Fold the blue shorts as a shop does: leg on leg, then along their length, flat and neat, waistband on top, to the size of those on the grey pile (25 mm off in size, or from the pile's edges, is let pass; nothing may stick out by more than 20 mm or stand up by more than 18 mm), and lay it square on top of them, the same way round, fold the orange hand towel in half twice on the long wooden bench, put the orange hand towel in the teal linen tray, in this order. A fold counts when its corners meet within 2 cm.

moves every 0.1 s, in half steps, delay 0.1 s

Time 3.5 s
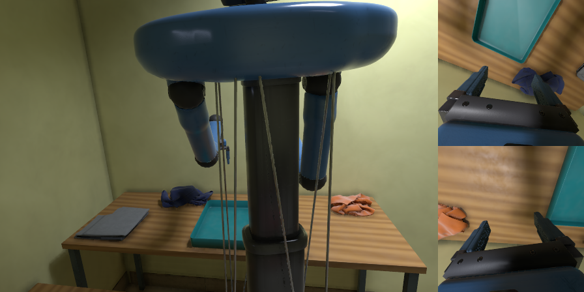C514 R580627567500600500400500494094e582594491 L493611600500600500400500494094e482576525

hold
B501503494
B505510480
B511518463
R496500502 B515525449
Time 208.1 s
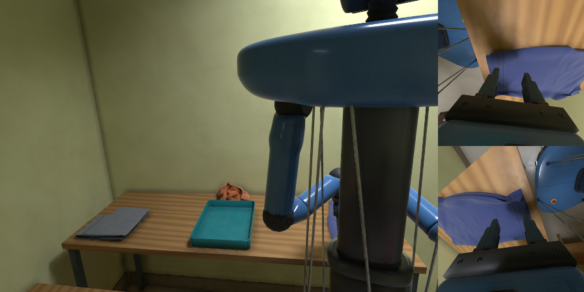C514 R646653486504598522458521412050e657609396 L616653500514598516540479589049e542609448

B491462560
B492469551
B493476540
B495483528
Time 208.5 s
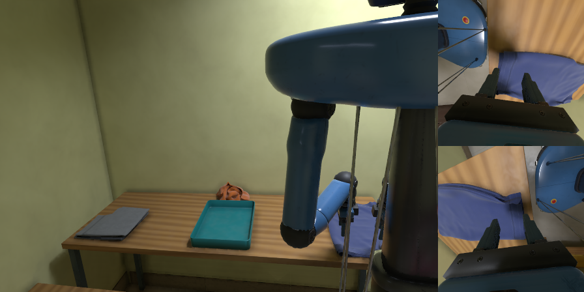C514 R647653483501597522473522406050e674609397 L615653492510598519525479595049e551609427

B497491514
hold
hold
hold
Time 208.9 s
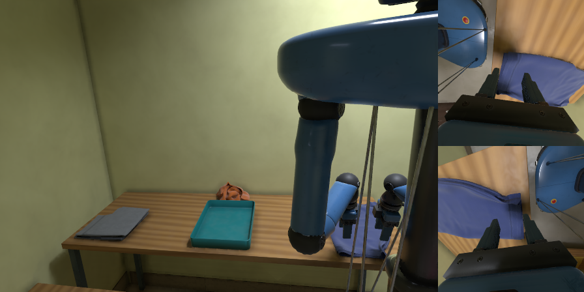C514 R647653483499598522479521405050e679609398 L614653489509598519518479596049e554609421

hold
hold
L501500498500500500506
R500506500 L500506500
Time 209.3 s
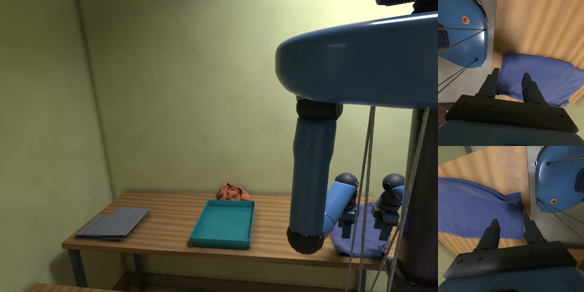C514 R646653483499598522479521404050e679609398 L614653489509598519518480596049e554609421

R499512502 L502512501
R499524502 L502524504
R499534502 L502536504
R500542500498500499500 L505544504500500503500
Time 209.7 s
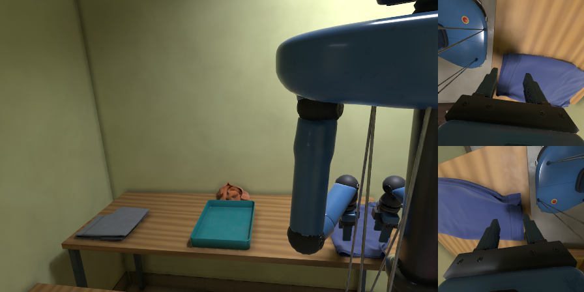C514 R646656483499598522479521405050e679609397 L614656489509598519518480596055e554609421

R502548501 L506548505
R500550503 L504550508499500502500
R500548503501500498500 L501550508
R499544502 L501546506
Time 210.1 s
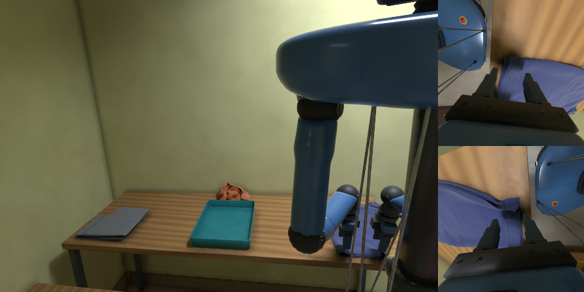C514 R646665483500598521480521404050e678609398 L615665490508598519518480596055e555609422

R499538502 L500540503
R500526500498500499500 L500526503
R500516500 L500514503500500503500
L500506500
